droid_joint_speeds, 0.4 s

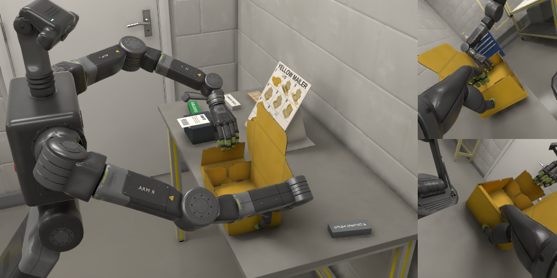R joints 60 15 -46 35 84 -93 -104, 533 -155 817, -3 4 -100, -40 92 5, 1, tips 22 54 117, 21 74 127, 2 65 126, -15 58 126, -30 93 108. L joints 92 40 -117 68 -15 57 81, 516 157 931, -1 -33 -94, 2 94 -33, 47, tips 16 -22 124, 21 -83 125, 4 -83 125, -12 -83 122, -28 -86 110. Torso joints 327. Base. Camera 77 -1186 1802, 24 82 -51, 95 -30 -3

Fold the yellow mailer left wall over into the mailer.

[0.00, 0.00, 0.00, 0.00, 0.00, 0.00, 0.00, 1.00, 0.000, 0.000, 0.000, 0.000, 0.000, 0.000, 0.000, 0.000, 0.000, 0.000, 0.000, 0.000, 0.000, 0.000, 0.000, -0.21, 0.13, 0.20, -0.29, 0.21, 0.40, -0.29, 0.40, 0.000, 0.006, 0.000, 0.000, 0.000, 0.000, 0.000, 0.000, 0.000, 0.000, 0.000, 0.000, 0.000, 0.000, 0.000, 0.000, 0.000, 0.001, 0.002]
